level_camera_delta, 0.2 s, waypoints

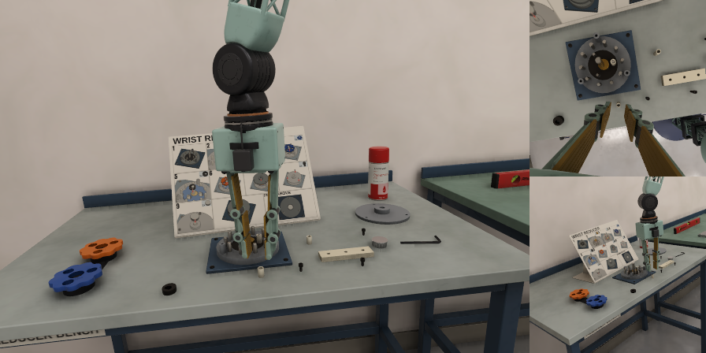R -33 293 596, 0 100 1, 98 0 -22, 35. Base. Camera 367, -2 25 97, 100 6 0

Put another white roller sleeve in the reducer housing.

R501504494499494500500 B500500500
